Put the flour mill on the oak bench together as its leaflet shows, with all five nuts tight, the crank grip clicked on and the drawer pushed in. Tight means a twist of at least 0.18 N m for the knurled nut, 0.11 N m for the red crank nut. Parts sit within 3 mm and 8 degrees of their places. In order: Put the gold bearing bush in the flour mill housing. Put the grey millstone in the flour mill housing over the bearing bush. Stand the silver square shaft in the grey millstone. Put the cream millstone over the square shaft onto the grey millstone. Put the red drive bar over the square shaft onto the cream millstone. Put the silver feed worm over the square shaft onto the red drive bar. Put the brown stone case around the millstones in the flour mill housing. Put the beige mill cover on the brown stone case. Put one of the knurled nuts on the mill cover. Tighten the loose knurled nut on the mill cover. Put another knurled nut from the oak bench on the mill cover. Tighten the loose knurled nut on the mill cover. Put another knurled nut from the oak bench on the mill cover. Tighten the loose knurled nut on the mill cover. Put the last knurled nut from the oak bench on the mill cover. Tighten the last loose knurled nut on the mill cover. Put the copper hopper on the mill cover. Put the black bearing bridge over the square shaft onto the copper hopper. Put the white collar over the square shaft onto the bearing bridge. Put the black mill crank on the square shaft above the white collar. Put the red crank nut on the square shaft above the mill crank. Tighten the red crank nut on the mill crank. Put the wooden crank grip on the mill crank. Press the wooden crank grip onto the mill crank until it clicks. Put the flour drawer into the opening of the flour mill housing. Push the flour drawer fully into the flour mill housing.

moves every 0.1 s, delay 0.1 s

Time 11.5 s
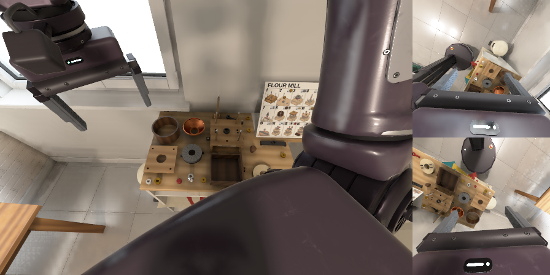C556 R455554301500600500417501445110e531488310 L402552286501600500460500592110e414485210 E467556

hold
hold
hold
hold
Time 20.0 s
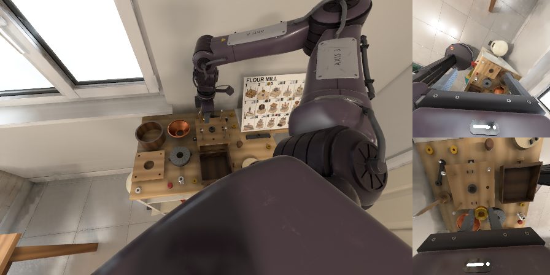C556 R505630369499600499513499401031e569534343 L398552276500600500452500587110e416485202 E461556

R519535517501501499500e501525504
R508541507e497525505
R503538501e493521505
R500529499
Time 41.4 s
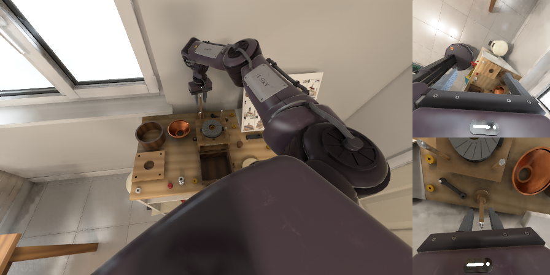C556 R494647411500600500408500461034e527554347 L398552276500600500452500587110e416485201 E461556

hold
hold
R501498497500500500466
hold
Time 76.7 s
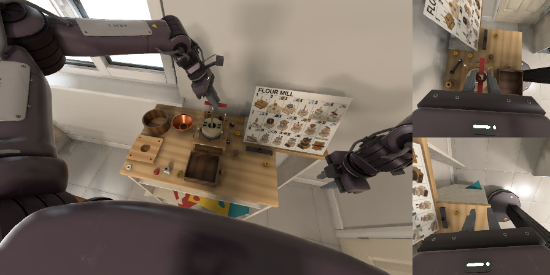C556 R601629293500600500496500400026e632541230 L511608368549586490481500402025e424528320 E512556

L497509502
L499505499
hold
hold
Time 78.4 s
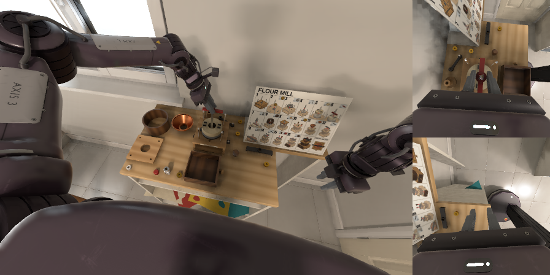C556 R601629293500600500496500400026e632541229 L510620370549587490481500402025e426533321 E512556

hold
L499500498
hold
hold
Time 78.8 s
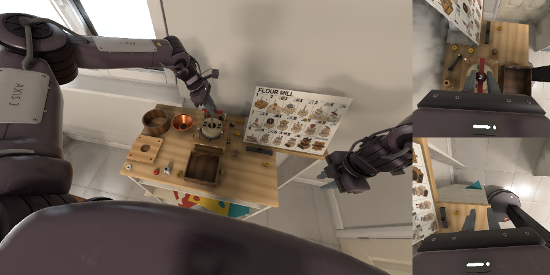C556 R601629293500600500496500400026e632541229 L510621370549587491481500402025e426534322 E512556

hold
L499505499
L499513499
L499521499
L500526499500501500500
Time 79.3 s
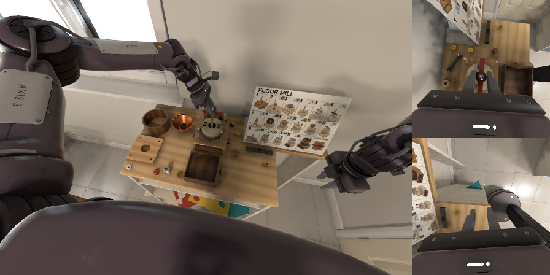C556 R601629293500600500496500400026e632541230 L510626370549587490481500402025e427537323 E512556

L500528499
L499527498
L499522499
L499517499
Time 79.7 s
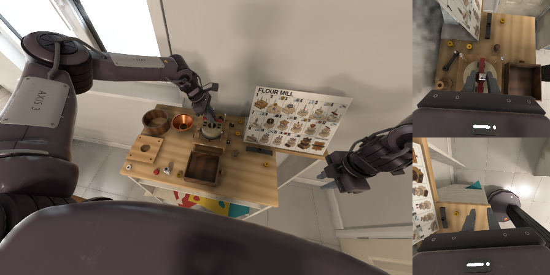C556 R601629293500600500496500400026e632541229 L510637370549587490480500402025e429542324 E512556

L499512498
L499507498
hold
hold
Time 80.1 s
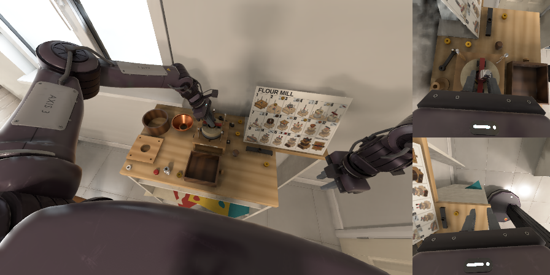C556 R601629293500600500496500400026e632541229 L510643370549587490480500402025e430546324 E512556

hold
L498499499
hold
hold
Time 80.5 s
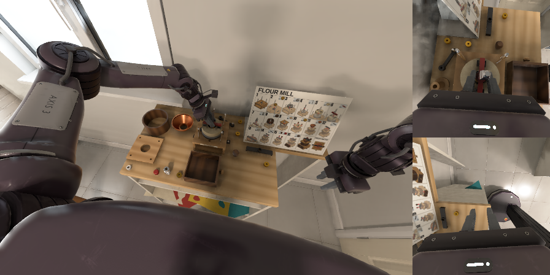C556 R601629293500600500496500400026e632541229 L510643370549587490480500402025e430546324 E512556

hold
L498502500
L498504500
L498505499500500499500
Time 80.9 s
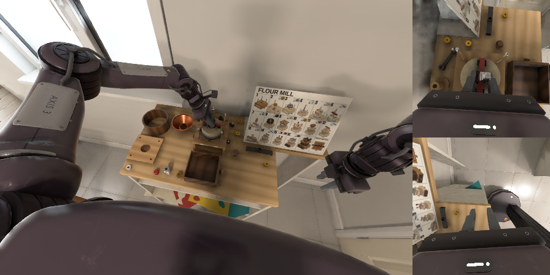C556 R601629293500600500496500400026e632541229 L510644370549587490480500402025e430546324 E512556

L499505499
L499503499
hold
hold
hold
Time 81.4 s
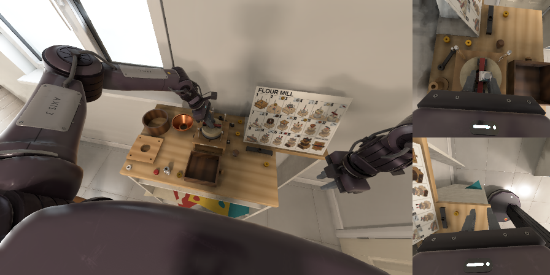C556 R601629293500600500496500400026e632541229 L510646371550586490480500402025e431548325 E512556

hold
L499498498500499501500
L499498498499498501500
L499500499
L499503499
L499504499
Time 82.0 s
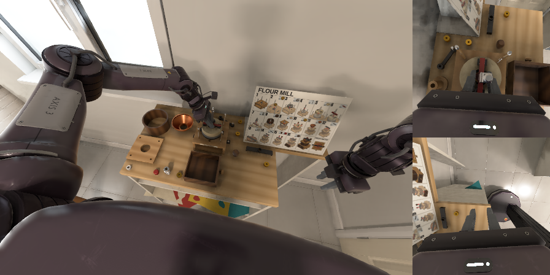C556 R601629293500600500496500400026e632541229 L510646370549587490481499402025e431547324 E512556

L499505499500500501500
L499506499
hold
hold
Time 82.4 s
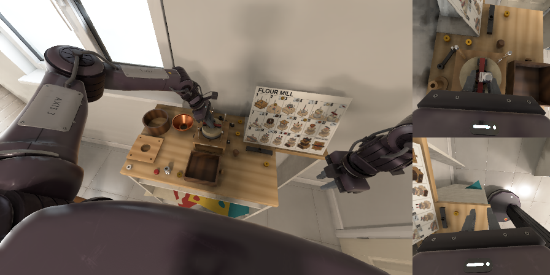C556 R601629294500600500495500400026e632541230 L510646371549587490481499402025e432548325 E512556

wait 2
L499502498
L499500498
L500501498
L500504498501500500500
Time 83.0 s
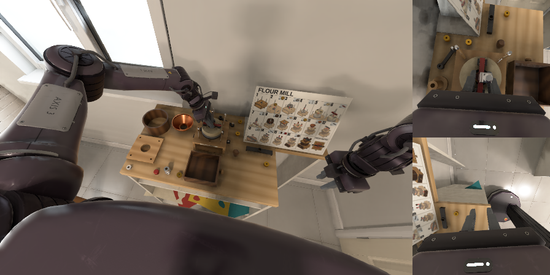C556 R601629294500600500496500400026e632541230 L510646371549587490482499402025e431547325 E512556

L499506498
L499508498
hold
hold
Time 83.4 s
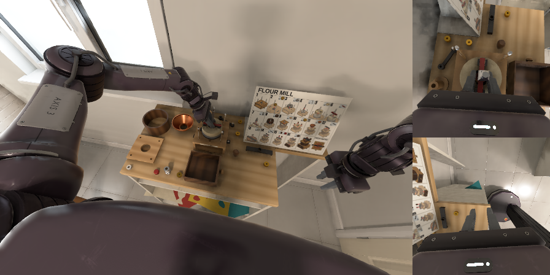C556 R601629294500600500496500400026e632541231 L510646371549587491482500402025e432548326 E512556

hold
hold
hold
L499504498
L499501498
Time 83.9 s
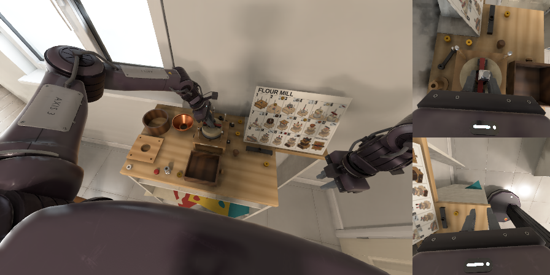C556 R601629294500600500495500400026e632541231 L510646371549587491482500402025e432548326 E512556

L499502498500501502500
L499504497
L499506497
L499508497
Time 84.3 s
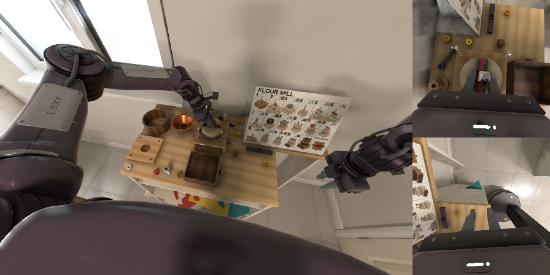C556 R601629293500600500496500400026e632541230 L510646371548587491481500402025e432547325 E512556

L499509497
hold
hold
hold
hold
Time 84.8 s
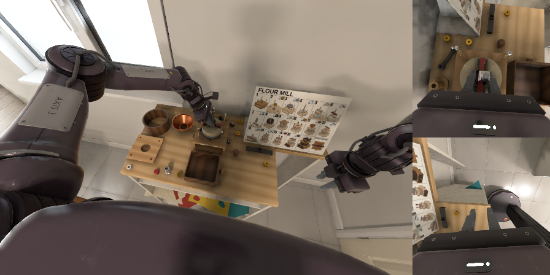C556 R601629294500600500496500400026e632541231 L510646371548587491481500402025e432548326 E512556

L499505497
L499502497499500501515
L499501497499500500509
L499501497500500500500
hold
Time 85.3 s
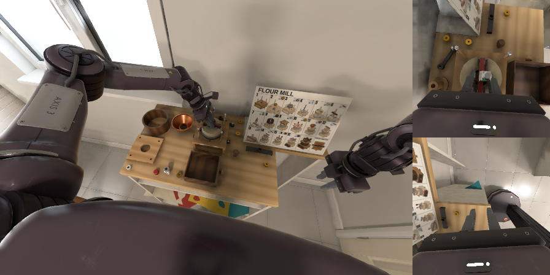C556 R601629293500600500496500400026e632541230 L510646370548587490481499402035e432547325 E512556

L499498498
L499492499
L499485499
L499476499
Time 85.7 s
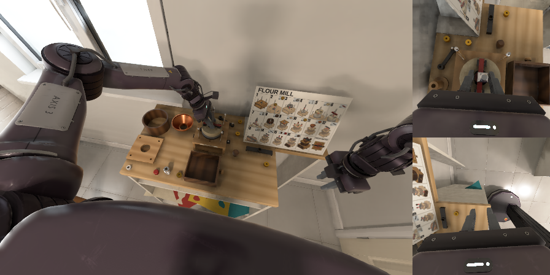C556 R601629293500600500496500400026e632541229 L510643370548587490481500402034e431545324 E512556

L499468500
L498458499
L498451498
L498447498
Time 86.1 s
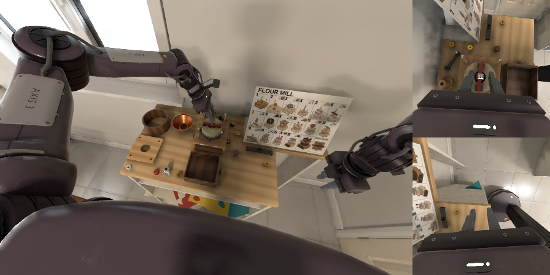C556 R601629293500600500496500400026e632541229 L510625370548587491481500402034e427536322 E512556

L497450496
L485465486499498503500
L472485475499497505500e478484487
L465506470499496506500
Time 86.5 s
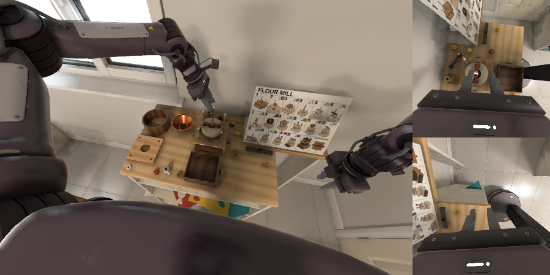C556 R601629293500600500495500400026e631541229 L506610366545589491483499401034e422528319 E512556

L463522468499495508510
L464530469499494510500
L466532470499493510500
L466533470499493510500e483515494
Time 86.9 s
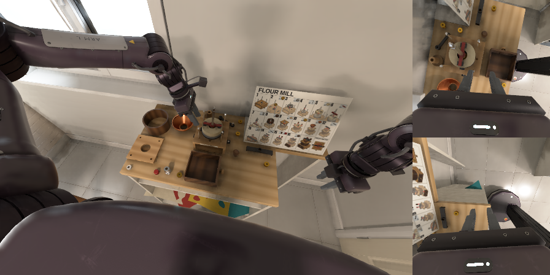C556 R601629293500600500496500400026e632541230 L491620353534594494492496400044e411528314 E512556

L466532469500493511500e483515494
L465531469500492511500e485514494
L465531470500492510500e486518494
L465532469500493510500e487520494
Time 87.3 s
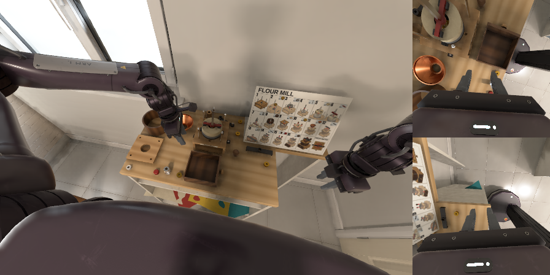C556 R601629293500600500496500400026e632541230 L475635339519598497505496400044e403534310 E512556

L466531470501493510500e487523493
L468531472501494509500e487526492
L471530474501495507500e489523492
L476526478501496505500
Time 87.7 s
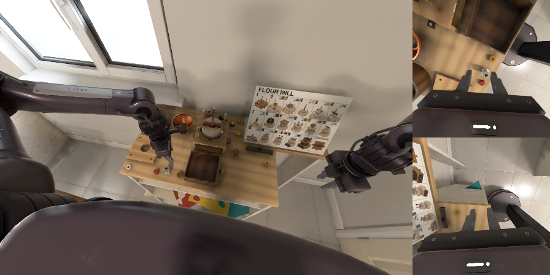C556 R601629293500600500495500400026e632541230 L461648327506600499515498401044e396544306 E512556

L483521483501497504500
L489516489
L495510495500499501500
L498504499
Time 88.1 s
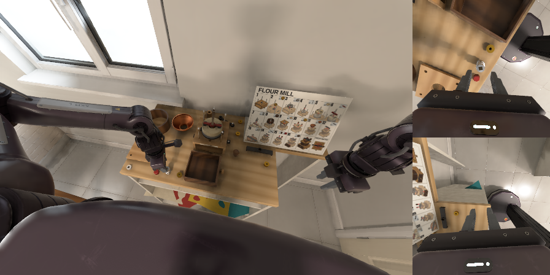C556 R601629294500600500496500400026e632541230 L454658321501600500519500402044e393550304 E512556

hold
hold
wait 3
L500500499
L501500499
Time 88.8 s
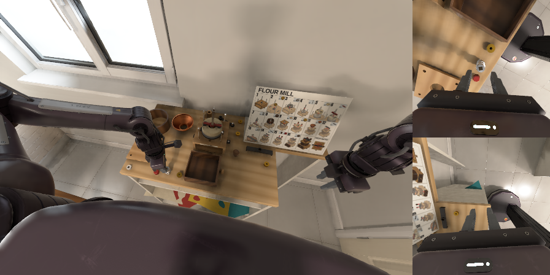C556 R601629294500600500496500400026e632541230 L454658321501600500519500402044e393550304 E512556

hold
hold
hold
L499505499
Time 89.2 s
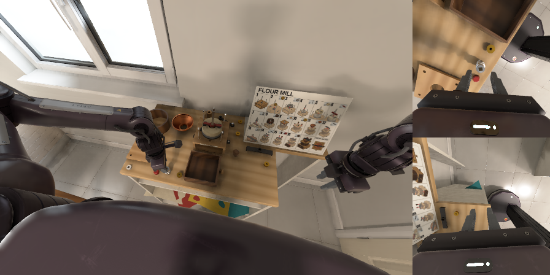C556 R601629294500600500496500400026e632541230 L455658321501600500519500402044e393550304 E512556

L499511500e503509502
L500517500e505514503
L500520500e507512505
L499519500e506508505
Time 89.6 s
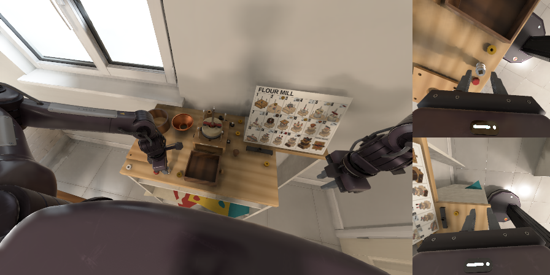C556 R601629294500600500496500400026e632541230 L455664321500600500519500402044e394553304 E512556

L499515499e505509503
L500510499
L500505499
L499502499
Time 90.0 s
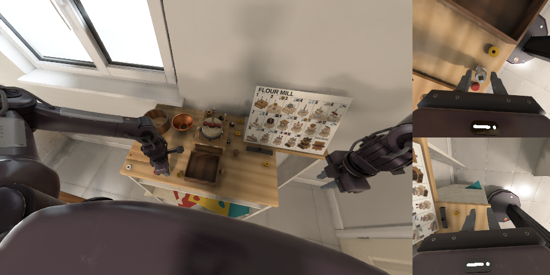C556 R601629293500600500496500400026e632541230 L455670321500600500519500402044e396557306 E512556

hold
hold
L500499499500500500467
hold
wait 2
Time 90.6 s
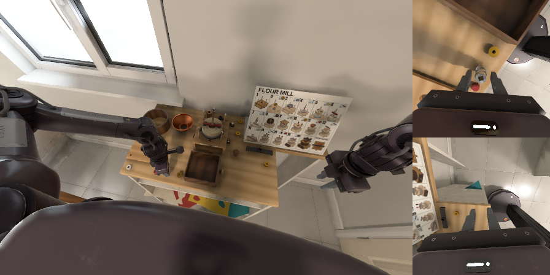C556 R601629294500600500496500400026e632541230 L455671321500600500519500402044e396557306 E512556

hold
hold
hold
hold
L499494499
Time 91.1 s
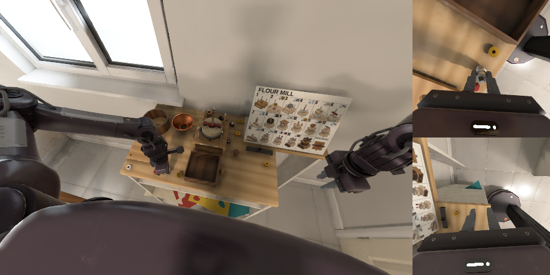C556 R601629294500600500496500400026e632541230 L455671321500600500519500402022e396557306 E512556

L500487500
L506477506500502500500
L514470513500504500500
L520466519500506501500
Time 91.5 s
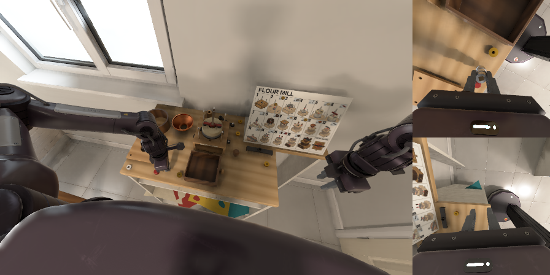C556 R601629294500600500496500400026e632541230 L457663323501600500517500401022e396554306 E512556

L523464523500508501500
L525464524500509500500
L525465523500510500500e523483516
L524465524500510500500e523481515
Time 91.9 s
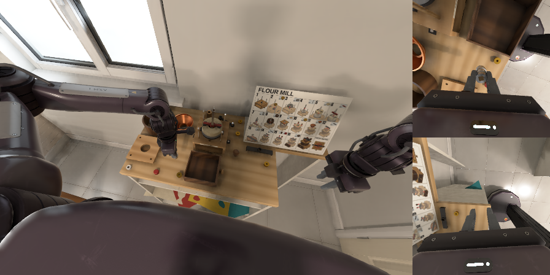C556 R601629293500600500496500400026e632541230 L468646335500600500502500400022e405546313 E512556

L524465524500511500500e525480514
L525466524500511500500e529474513
L525466524501511500500e531473511
L525465524501511500500e532472508
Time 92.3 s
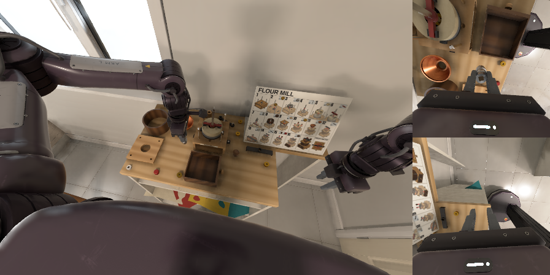C556 R601629293500600500496500400026e632541230 L478633345500600500488500401022e413538317 E512556

L524465524500511500500e532473506
L524465524500510499500e532477504
L524466524500510499500e535476502
L524466525500510500500e538477500
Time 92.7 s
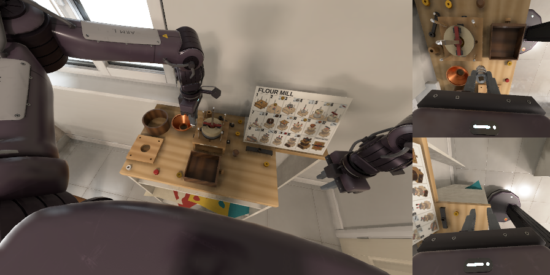C556 R601629293500600500496500400026e632541230 L490617356500600500471500404022e426527320 E512556

L525466525501509500500e540483500
L525470524501508500500e541488499
L523476522501506500500e543488497
L517490517500504500500e536495498
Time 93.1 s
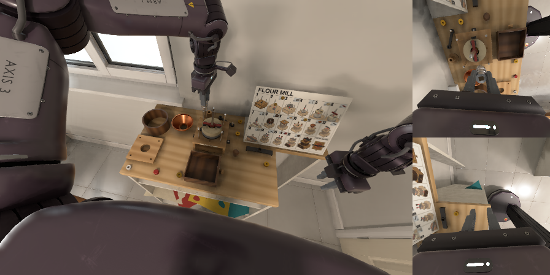C556 R601629293500600500496500400026e632541230 L501603367500600500459500409022e443518319 E512556

L511503512e525505501
L504510506501501499500
L499509501
L497504498500500500500
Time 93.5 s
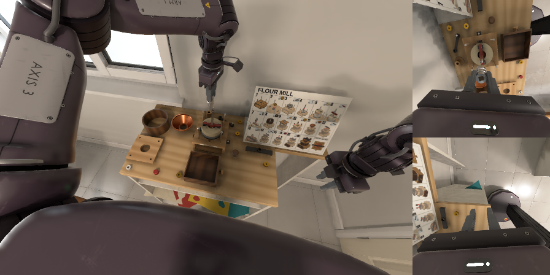C556 R601629293500600500495500400026e631541230 L506605372500600500456501410022e452518319 E512556

hold
hold
L499500499
hold
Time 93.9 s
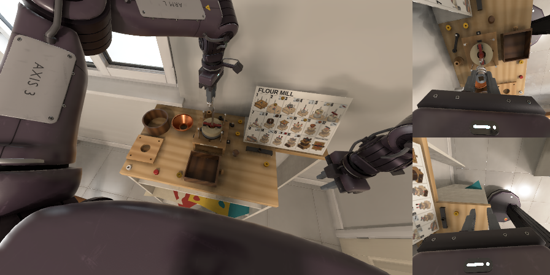C556 R601629293500600500496500400026e632541230 L506605372500600500456500410022e453518319 E512556

hold
hold
hold
hold
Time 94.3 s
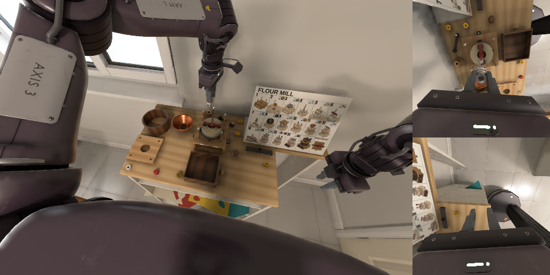C556 R601629293500600500496500400026e632541230 L506606372500600500456500410022e453518319 E512556

hold
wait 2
L497499498
hold
hold
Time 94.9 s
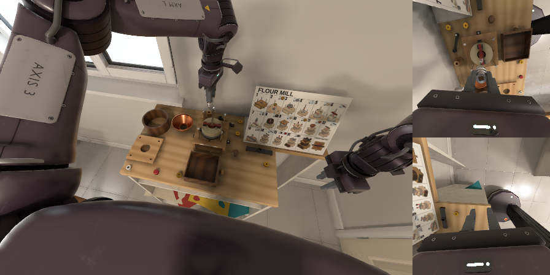C556 R601629293500600500495500400026e631541230 L505606372500600500456500410022e452518319 E512556

hold
L504501497
L509503495
L508507495500499500500
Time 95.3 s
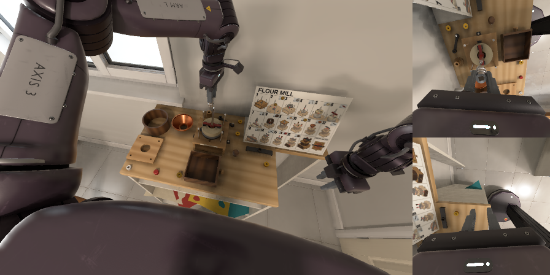C556 R601629293500600500496500400026e632541230 L507606371500600500456500410022e453518319 E512556

L504510496
L500510498
L498509499
L498508499
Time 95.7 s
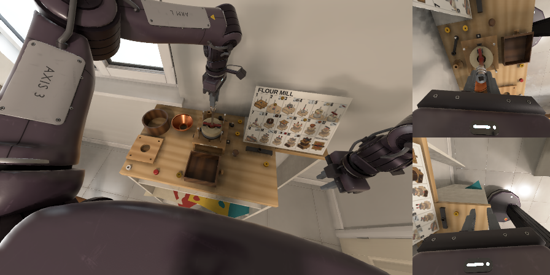C556 R601629293500600500495500400026e631541230 L509610371500600500457500410022e455521320 E512556

L499508498
L499508498
L499506498
hold
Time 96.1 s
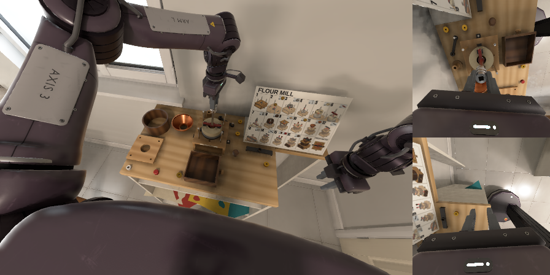C556 R601629293500600500496500400026e631541230 L509614370500600500457500410022e455523321 E512556

L498500499
hold
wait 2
L498504499
L498510499500501500500
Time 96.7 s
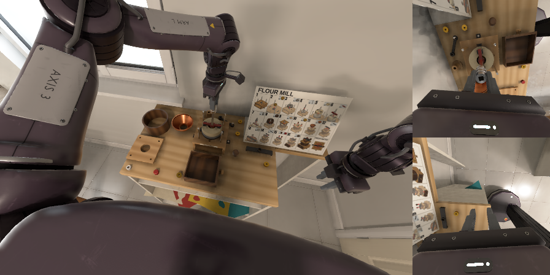C556 R601629293500600500496500400026e631541230 L509615371500600500457500410022e455523321 E512556

L497516499
L497521499
L497523499500501500500
L497523498
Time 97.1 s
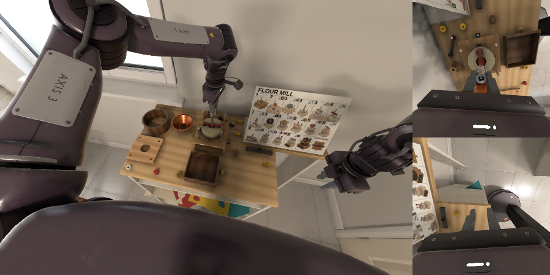C556 R601629293500600500496500400026e631541230 L509623371500600500456500410022e455528323 E512556

L498522499
L498521499
L499517498
L499512498
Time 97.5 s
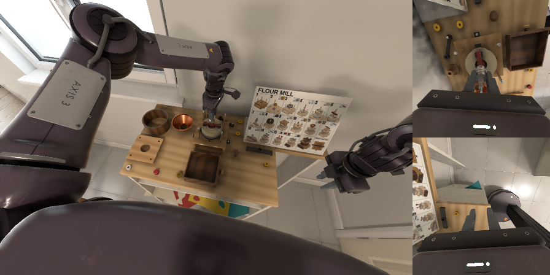C556 R601629293500600500496500400026e631541230 L508632371500600500455499411022e456533324 E512556

L498508499
L498505499
hold
hold
